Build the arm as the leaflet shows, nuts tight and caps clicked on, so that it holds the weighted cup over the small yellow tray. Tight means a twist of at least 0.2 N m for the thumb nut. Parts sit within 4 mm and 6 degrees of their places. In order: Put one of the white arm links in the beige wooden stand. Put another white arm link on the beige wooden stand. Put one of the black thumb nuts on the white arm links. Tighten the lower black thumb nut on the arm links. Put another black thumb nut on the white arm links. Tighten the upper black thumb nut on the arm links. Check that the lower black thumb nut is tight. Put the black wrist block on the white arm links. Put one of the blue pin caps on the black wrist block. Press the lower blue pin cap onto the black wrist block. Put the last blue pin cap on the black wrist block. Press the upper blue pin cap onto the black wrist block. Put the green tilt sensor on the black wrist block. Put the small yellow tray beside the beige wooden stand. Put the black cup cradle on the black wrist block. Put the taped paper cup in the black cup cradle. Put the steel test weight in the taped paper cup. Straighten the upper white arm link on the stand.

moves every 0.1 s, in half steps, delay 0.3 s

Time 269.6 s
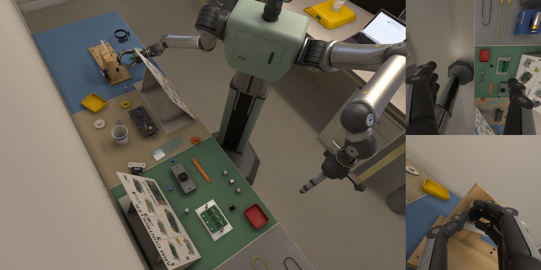C558 R404795555416497446464430561019t500484645i523509645m500520647r477509645e526758564 L619709344500600500413500450126t500576645i523426647m500426647r477426647e658632408

R502500501
hold
R503500502
hold
hold
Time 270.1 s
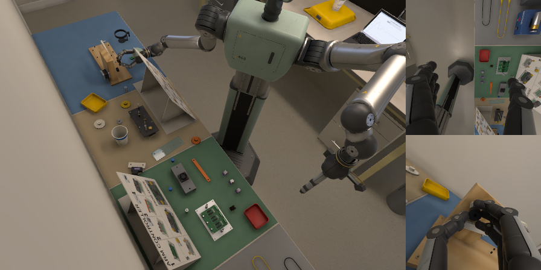C558 R404795555416497446464430561019t500484645i523509645m500520647r477509645e526758564 L619709344500600500413500450126t500576645i523426647m500426647r477426647e658632408

R500498500
R498498499
R497498498
R496498499499498502500
R496498499
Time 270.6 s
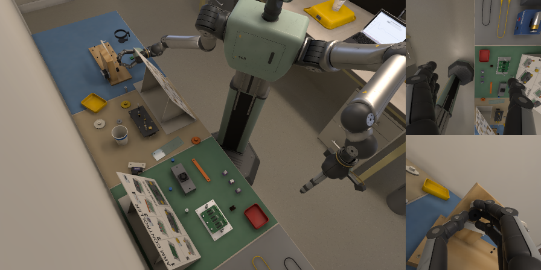C558 R404795555416497446464430561019t500484645i523509645m500520647r477509645e526758564 L619709344500600500413500450126t500576645i523426647m500426647r477426647e658632408

R497500500500500500500
R497500498
R495498496
R494498495
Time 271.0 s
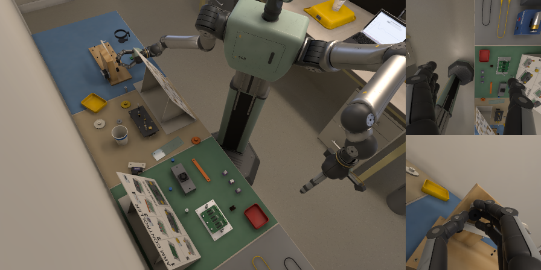C558 R403795554416496445464430561019t500484645i523509645m500520647r477509645e525758564 L619709344500600500413500450126t500576645i523426647m500426647r477426647e658632408

R494500495
R495500496
R495500496
R497498498
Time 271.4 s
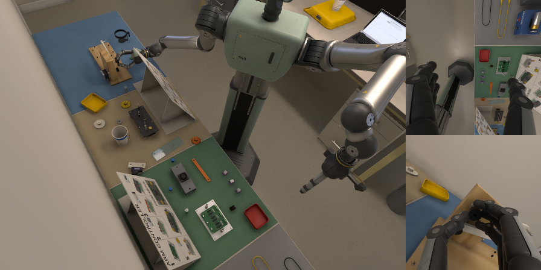C558 R402795553416496445464430561019t500484645i523509645m500520647r477509645e524758564 L619709344500600500413500450126t500576645i523426647m500426647r477426647e658632408

R498500499
R500500500
hold
hold
